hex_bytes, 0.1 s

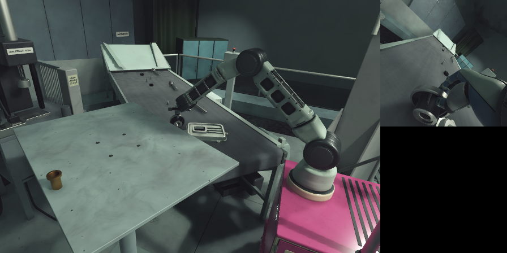R -44 590 1308, -4 96 28, -21 -29 94, 8, tips 13 29 104, 19 50 105, 5 50 104, -8 36 47, -19 35 43. Camera 1304, 3 45 89, 100 -6 0

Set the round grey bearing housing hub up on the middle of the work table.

7F98137E5800800800FFA800800800800800800800800800800800800800800800
